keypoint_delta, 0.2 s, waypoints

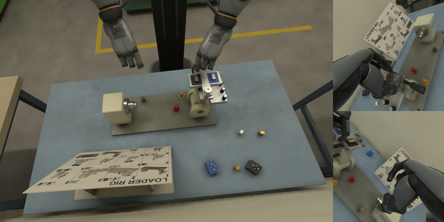R -132 433 371, 0 100 0, 35 0 -94, 17, tips 17 23 107, 26 69 109, 6 44 75, -13 40 66. L 106 474 382, 0 100 1, 51 -1 86, 21, tips 17 -21 124, 26 -72 125, 6 -44 74, -13 -40 66. Base. Camera 752, -5 92 40, 100 5 0

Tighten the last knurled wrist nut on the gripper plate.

R500500500501501495497501503t500500500i500500500m500500499r500500500 L499500501484501500518500498t500500500i500500500m500500500r500500499
